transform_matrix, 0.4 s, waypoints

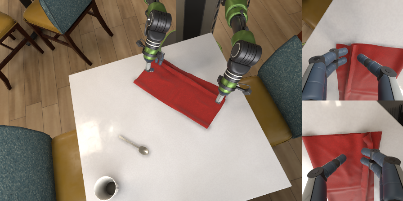R 455 25 41, -4 0 -100, -99 11 4, 31, tips 0 -22 145, 12 27 147, -12 25 147. L 462 355 40, -3 0 -100, 99 -11 -3, 21, tips 0 18 144, 12 -19 146, -12 -20 146. Camera 886 342 879, -29 -27 -92, -48 87 -10
right matrix: -0.106 -0.994 -0.036 0.455 -0.994 0.106 0.001 0.025 0.003 0.036 -0.999 0.041; gripper: 0.031; thumb: 0.000 -0.022 0.145; index: 0.012 0.027 0.147; middle: -0.012 0.025 0.147
left matrix: 0.108 0.994 -0.025 0.462 0.994 -0.108 0.002 0.355 -0.001 -0.026 -1.000 0.040; gripper: 0.021; thumb: 0.000 0.018 0.144; index: 0.012 -0.019 0.146; middle: -0.012 -0.020 0.146

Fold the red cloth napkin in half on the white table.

right matrix: -0.139 -0.989 -0.043 0.466 -0.990 0.139 0.000 0.059 0.006 0.043 -0.999 0.041; gripper: 0.019; thumb: 0.000 -0.015 0.143; index: 0.012 0.019 0.145; middle: -0.012 0.017 0.145
left matrix: 0.137 0.990 -0.028 0.489 0.991 -0.137 0.002 0.349 -0.002 -0.028 -1.000 0.040; gripper: 0.026; thumb: 0.000 0.022 0.146; index: 0.012 -0.021 0.146; middle: -0.012 -0.022 0.146
